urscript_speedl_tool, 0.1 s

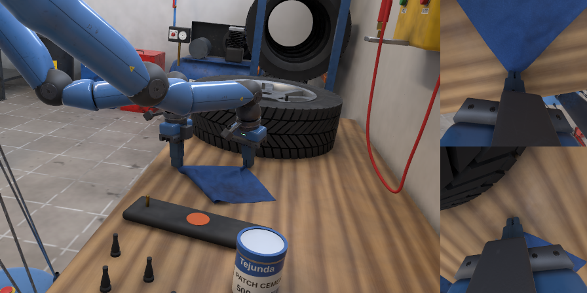R 128 437 1068, 13 97 18, 82 0 -57, 3. L -84 439 1023, 8 100 -5, -52 0 -86, 2. Camera 454, 3 35 94, 100 -9 0

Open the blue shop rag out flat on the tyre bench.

speedl(in_tool([0.000, 0.000, 0.000, 0.00, 0.00, 0.00]), a=5) # right
rq_move(244) # right
speedl(in_tool([0.004, -0.005, -0.007, -0.02, -0.08, -0.03]), a=5) # left
rq_move(180) # left
